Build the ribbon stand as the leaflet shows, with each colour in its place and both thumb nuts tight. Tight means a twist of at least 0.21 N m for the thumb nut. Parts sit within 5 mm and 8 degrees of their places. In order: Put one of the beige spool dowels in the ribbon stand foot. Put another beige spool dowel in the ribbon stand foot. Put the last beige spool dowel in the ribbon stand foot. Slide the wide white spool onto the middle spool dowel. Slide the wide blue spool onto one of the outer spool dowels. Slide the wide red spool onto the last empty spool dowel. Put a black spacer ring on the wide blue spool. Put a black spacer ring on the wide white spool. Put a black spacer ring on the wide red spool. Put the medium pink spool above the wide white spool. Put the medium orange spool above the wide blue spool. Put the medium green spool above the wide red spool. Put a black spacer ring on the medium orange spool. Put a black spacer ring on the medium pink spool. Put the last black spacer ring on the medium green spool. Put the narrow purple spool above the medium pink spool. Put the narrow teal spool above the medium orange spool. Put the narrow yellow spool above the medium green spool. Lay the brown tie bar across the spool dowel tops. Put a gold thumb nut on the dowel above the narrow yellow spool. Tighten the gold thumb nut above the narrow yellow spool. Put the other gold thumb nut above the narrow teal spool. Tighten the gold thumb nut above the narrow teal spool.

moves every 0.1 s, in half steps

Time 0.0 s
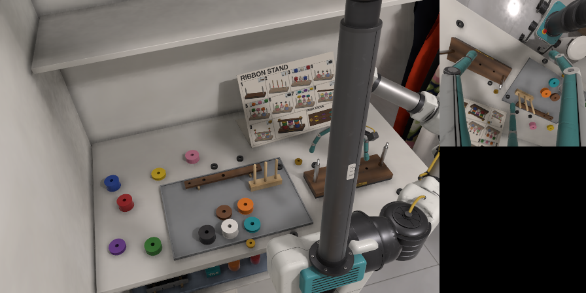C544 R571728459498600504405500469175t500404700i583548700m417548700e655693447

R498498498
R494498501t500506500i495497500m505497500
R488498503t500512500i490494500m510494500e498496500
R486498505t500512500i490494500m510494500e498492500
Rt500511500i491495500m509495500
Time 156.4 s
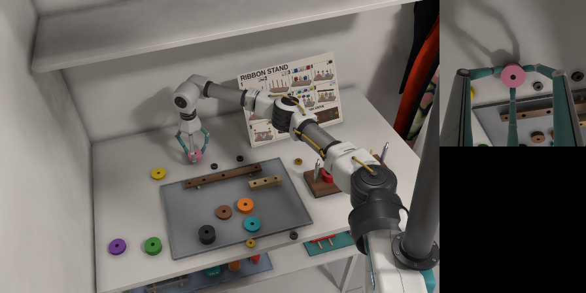C544 R461776517499600497592500460049t500470699i527516699m473515699e543704493

R604440439498490501500t500515497i480487494m521488494
R613438432498488501500t500514497i481488495m519489495
R617438430497488499500t500513497i482489495m518489495
R616438428497488499500i483490495m517490495
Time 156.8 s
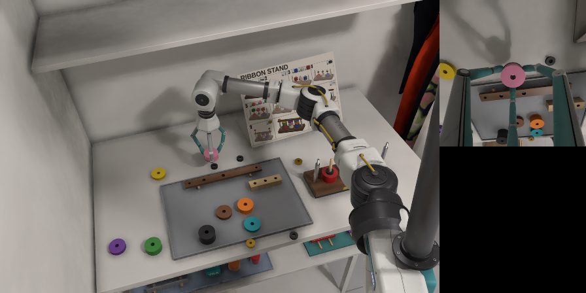C544 R479767507498600497594501466049t500470699i527516699m473516699e564700500

R616438428497488499500t500512497
R617436430499488498500
R618436432499488498500m518490495
R618434432498486496500t500514497i481489495m519489495
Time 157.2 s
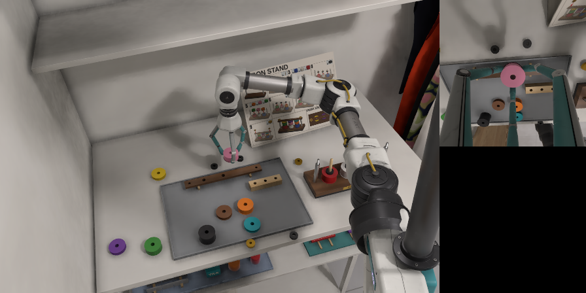C544 R499757497498600497596501472049t500470699i527516699m473516699e583698502

R617434430496486497500
R617436430496486497500
R615436431497488499500
R616438433499488498500e590494484
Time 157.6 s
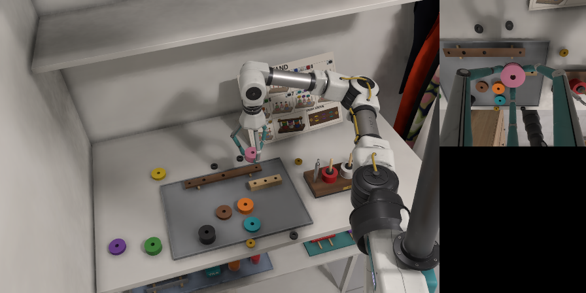C544 R518747486499600496598501480049t500470699i527516699m473516699e599695501

R611440435499488498500e585502482
R597450443t500513497i483489495m518490495
R578460454
R547474470
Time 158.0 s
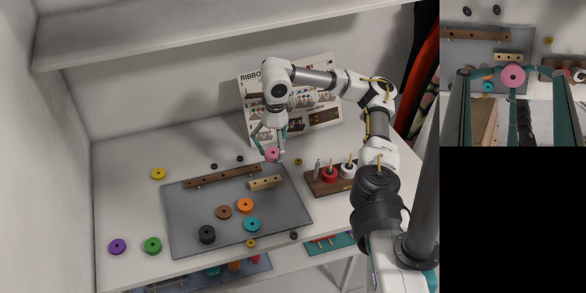C544 R534739477499600497599500484049t500470699i527516699m473516699e612695498

R523484484497498499500
Ri481489495m519489495
hold
hold
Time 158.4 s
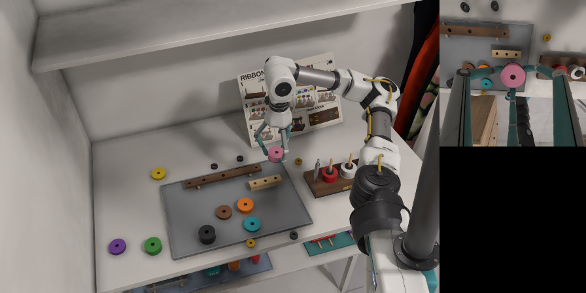C544 R535738476499600496599500485049t500470699i527516699m473516699e614695498

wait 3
R501498497
hold
hold
B500500496
B498498484
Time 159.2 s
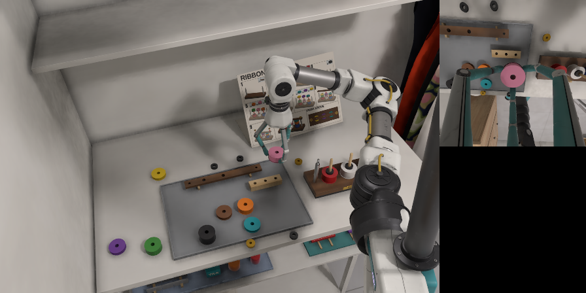C544 R536738477500600496599500484049t500470699i527516699m473516699e614695498

B495496467
B493494450
R505498502 B492494438
B491493433
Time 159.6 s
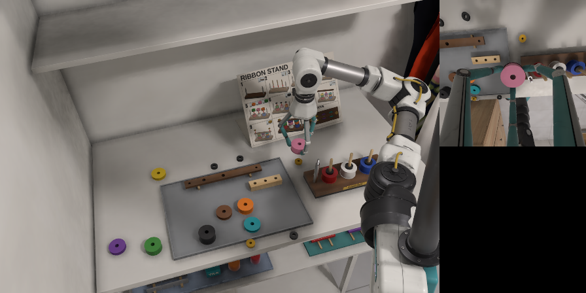C544 R559738486499600496595500469049t500470699i527516699m473516699e636695495

Ri482489495m518490495 B490493433
B491494439
B493495450
B496497466
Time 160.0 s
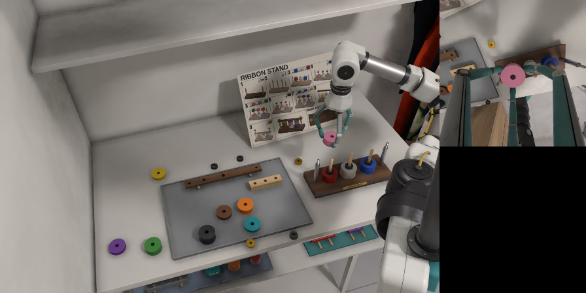C544 R585738492498600496589500454049t500470699i527516699m473516699e664695488

B498498483
hold
R498496496501500499500
hold
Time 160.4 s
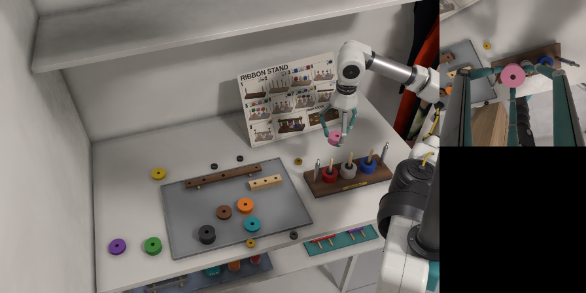C544 R587738492498600496588500452049t500470699i527516699m473516699e668695486

hold
R519502480500498500500e528488477
R539506460500496500500e553474454
R560512438500490500500e578462428
